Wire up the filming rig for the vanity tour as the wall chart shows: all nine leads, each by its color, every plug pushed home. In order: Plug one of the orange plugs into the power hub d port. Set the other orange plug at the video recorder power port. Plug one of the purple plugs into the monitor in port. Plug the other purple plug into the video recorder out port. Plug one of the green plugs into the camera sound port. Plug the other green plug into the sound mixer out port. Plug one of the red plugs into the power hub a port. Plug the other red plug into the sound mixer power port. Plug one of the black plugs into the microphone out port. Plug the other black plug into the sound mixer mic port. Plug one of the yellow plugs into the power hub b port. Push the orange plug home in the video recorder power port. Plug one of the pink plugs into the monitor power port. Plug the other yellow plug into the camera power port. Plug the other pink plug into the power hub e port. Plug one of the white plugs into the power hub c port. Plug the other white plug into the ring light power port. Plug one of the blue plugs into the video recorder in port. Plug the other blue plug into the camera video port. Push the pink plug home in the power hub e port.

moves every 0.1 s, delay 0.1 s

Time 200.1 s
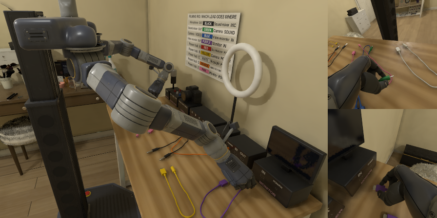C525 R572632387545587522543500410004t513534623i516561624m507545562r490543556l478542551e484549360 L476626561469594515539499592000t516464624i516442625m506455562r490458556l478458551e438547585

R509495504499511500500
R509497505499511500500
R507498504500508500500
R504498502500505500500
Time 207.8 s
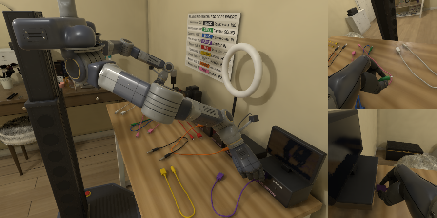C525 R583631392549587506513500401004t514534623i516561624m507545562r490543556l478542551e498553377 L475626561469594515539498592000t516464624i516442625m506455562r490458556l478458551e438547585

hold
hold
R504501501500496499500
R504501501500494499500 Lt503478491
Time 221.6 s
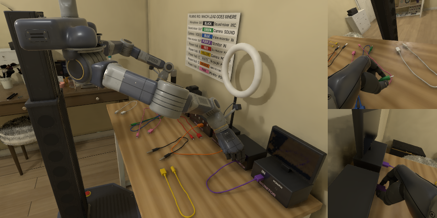C525 R574631416537592510526500403004t517533624i516560625m507545563r490543556l478542551e502553384 L476626561469594515539499592000t516464625i516442625m506455562r490458556l478458551e438547585

Rt507533485i507467482
R500500500t504516495i503484494
Rt500499500i500501500
Rt500499500i500502500
R500500500t500498500i499503500
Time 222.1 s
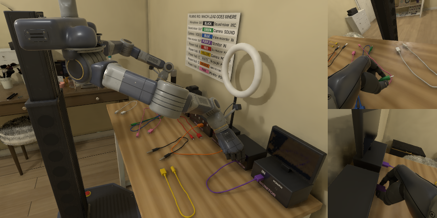C525 R574631416537592510526500403007t517531624i516562625m507545563r490543556l478542551e502553384 L475626561469594515539499592000t516464625i516442625m506455562r490458556l478458551e438547585

Rt500497500i499503500
Rt500493500i500507500m500500502r500499502l500499502
Rt499494500i500505500m500499506r500498506l500499503
Rm500499504r500499504l501497504
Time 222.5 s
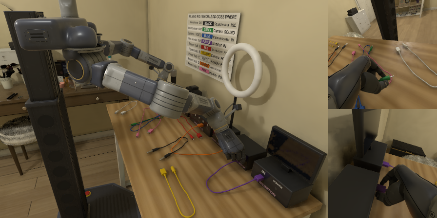C525 R575631416537592510526500403015t516526624i515567625m507545564r490542557l478541552e502553384 L476626561469594515539499592000t516464625i516442625m506455562r490458556l478458551e438547585

R498497499t499499500m499499508r500498504l501499505
R495490498r500499505l500500503
R490482496l500500503
R482477494501499497500m500500502
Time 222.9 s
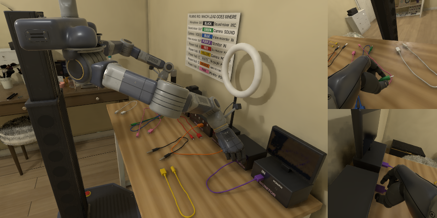C525 R573628415537592510526500403017t515524624i515569625m506544572r490540563l479540557e501551381 L476626561469594515539499592000t516464625i516442625m506455562r490458556l478458551e438547585

R474476494501498494500r500500502l500500502
R465479494502498494500m500500501l500500501e483492473
R463484496502497494500
R469490497502498495500
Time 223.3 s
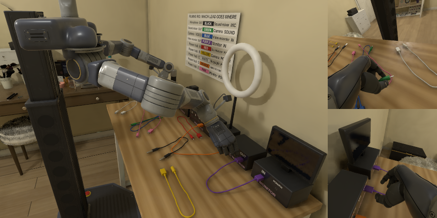C525 R561618413544589513528500404017t515524624i515569625m506543574r490540566l478539559e494546369 L476626561469594515539499592000t516464625i516442625m506455562r490458556l478458551e438547585

R477495498501499497500
R488498500
R496499500500500499500
hold
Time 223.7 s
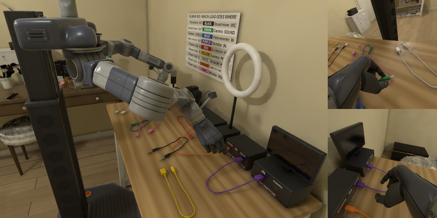C525 R553616413547587515530500405017t515524624i515569625m506543574r490540566l479539559e491546366 L476626561469594515539499592000t516464625i516442625m506455562r490458556l478458551e438547585

hold
L501492501500496501500
L503483502500492503500
L505476502500489505500
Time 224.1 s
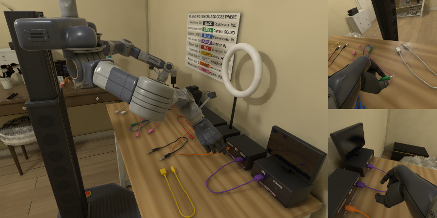C525 R553616413548587515530500405017t515524624i515569625m506543574r490540566l479539559e491546366 L476623561467593513535499594000t516464625i516442625m506455562r490458556l478458551e438546585

L507471502501486506500e502488500
L507469502501485507500
L506469502501485507500
L506471502500485507500e500489500
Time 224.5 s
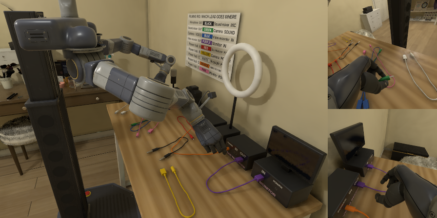C525 R553616413548587515530500405017t515524624i515569625m506543574r490540566l479539559e491546366 L479611561456590506515500599000t516464625i516442625m506455562r490458556l478458551e438542586

L506472504500485507500
L506472504501485507500
L505472504501484506500
L504473503500484506500e496490502
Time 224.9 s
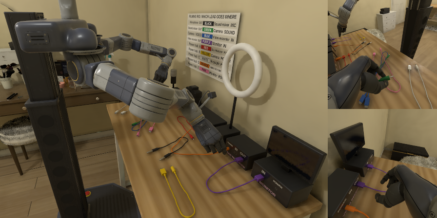C525 R553616413548587515530500405017t515524624i515569625m506543574r490540566l479539559e491546366 L482598562447585496491500600000t516464625i516442625m506455562r490458556l478458551e437537586

L503474503499484505500
L502474502498484504500
L502473501498484504500e490490503
L503471501498484503500
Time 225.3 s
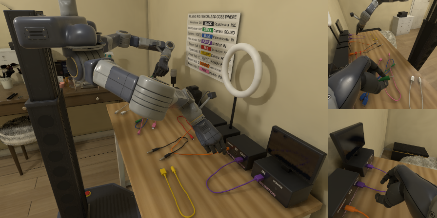C525 R553616413548587515530500405017t515524624i515569625m506543574r490540566l479539559e491546366 L483586563444580480467500594000t516464625i516442625m506455562r490458556l478458551e432532588

L503472500498484503500
L503473500498484503500
L503475500498484503500e485500504
L503475499498484503500e484505505
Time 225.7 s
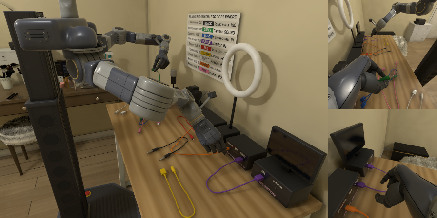C525 R553616413548587515530500405017t515524624i515569625m506543574r490540566l479539559e491546366 L485573562447577464445500583000t516464625i516442625m506455562r490458556l478458551e425529590

L502476499498484503500e483505504
L501476500497484503500e484504504
L501476500497483503500e482504503
L501477501498483502500e482504503
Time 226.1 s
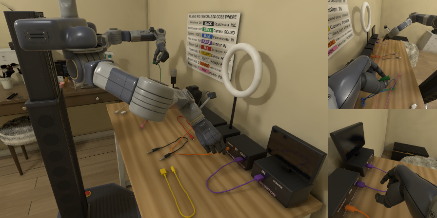C525 R553616413548587515530500405017t515524624i515569625m506543574r490540566l479539559e491546366 L487562562454573449426500567000t516464625i516442625m506455562r490458556l478458551e417531592

L501478501498484502500e482507502
L500478501498484502500e483506502
L499480501498484501500e481508501
L499480503498483500500e481507501
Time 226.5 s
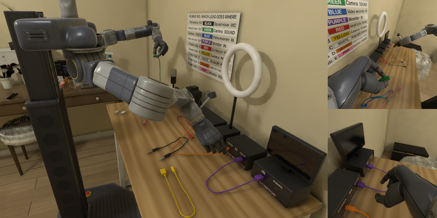C525 R553616413548587515530500405017t515524624i515569625m506543574r490540566l479539559e491546366 L488553562466570437411499546000t516464625i516442625m506455562r490458556l478458551e408534593

L499480504498483500500e482508501
Re500500501 L498481504498484500500e483507500
L497483504497484500500e482507499
L498482505497483500500
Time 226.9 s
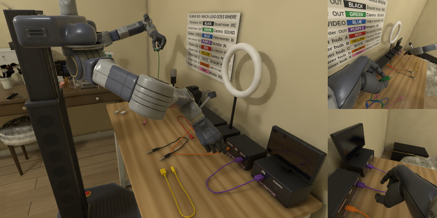C525 R553616413548587515530500405017t515524624i515569625m506543574r490540566l479539559e491546366 L489545563483567428402499522000t516464625i516442625m506455562r490458556l478458551e399537592

L498480506498484500500
L497483505499485500500
L497486505499487500500
L497489504498489500500
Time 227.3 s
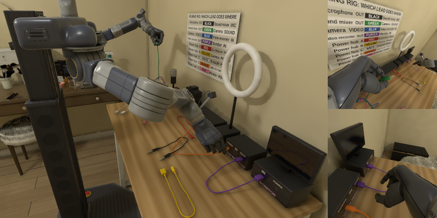C525 R553616413548587515530500405017t515524624i515569625m506543574r490540566l479539559e491546366 L489537566501565424400499498000t516464625i516442625m506455562r490458556l478458551e391534591

L498492502499492500500
L499495501500496500500
hold
hold
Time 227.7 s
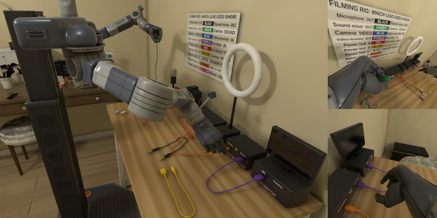C525 R553616413548587515530500405017t515524624i515569625m506543574r490540566l479539559e491546366 L489534567508564424401499488000t516464625i516442625m506455562r490458556l478458551e388533590

hold
hold
hold
L498500498
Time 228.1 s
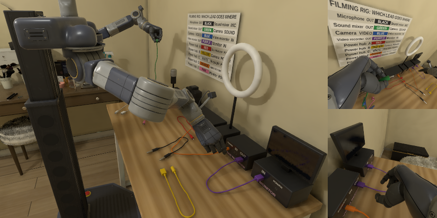C525 R553616413548587515530500405017t515524624i515569625m506543574r490540566l479539559e491546366 L489534567508564424401499488000t516464625i516442625m506455562r490458556l478458551e388533590

hold
hold
hold
hold
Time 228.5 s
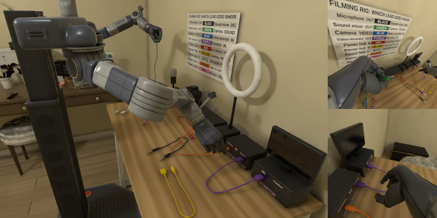C525 R553616413548587515530500405017t515524624i515569625m506543574r490540566l479539559e491546366 L489534567508564424401499488000t516464625i516442625m506455562r490458556l478458551e388533590

hold
hold
hold
hold
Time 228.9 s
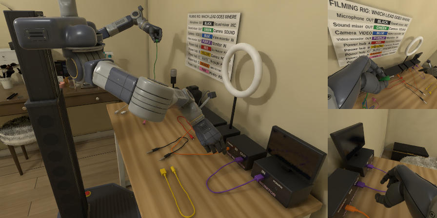C525 R553616413548587515530500405017t515524624i515569625m506543574r490540566l479539559e491546366 L489534567508564424401499489000t516464625i516442625m506455562r490458556l478458551e388533590

hold
hold
hold
hold
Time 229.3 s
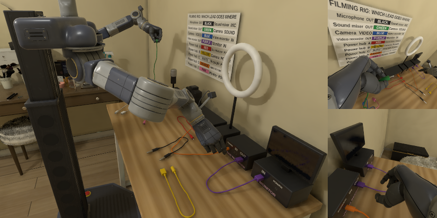C525 R553616413548587515530500405017t515524624i515569625m506543574r490540566l479539559e491546366 L489534567508564424401499489000t516464625i516442625m506455562r490458556l478458551e388533590

hold
hold
hold
hold
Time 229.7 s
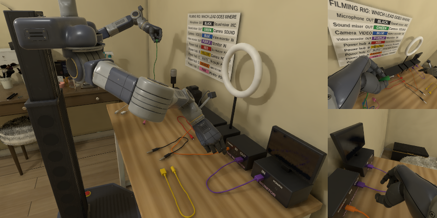C525 R553616413548587515530500405017t515524624i515569625m506543574r490540566l479539559e491546366 L489534567508564424401499489000t516464625i516442625m506455562r490458556l478458551e388533590

hold
hold
hold
hold
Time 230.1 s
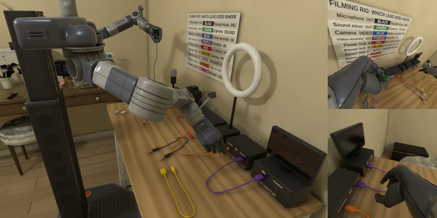C525 R553616413548587515530500405017t515524624i515569625m506543574r490540566l479539559e491546366 L489534567508564424401499489000t516464625i516442625m506455562r490458556l478458551e388533590

hold
hold
hold
hold
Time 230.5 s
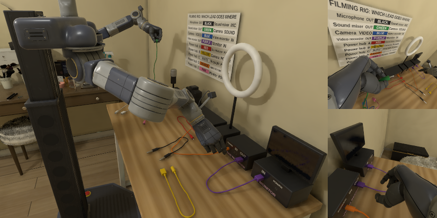C525 R553616413548587515530500405017t515524624i515569625m506543574r490540566l479539559e491546366 L489534567508564424401499489000t516464625i516442625m506455562r490458556l478458551e388533590

hold
hold
hold
hold
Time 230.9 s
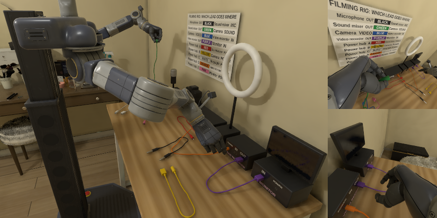C525 R553616413548587515530500405017t515524624i515569625m506543574r490540566l479539559e491546366 L489534567508564424401499489000t516464625i516442625m506455562r490458556l478458551e388533590

hold
hold
hold
hold
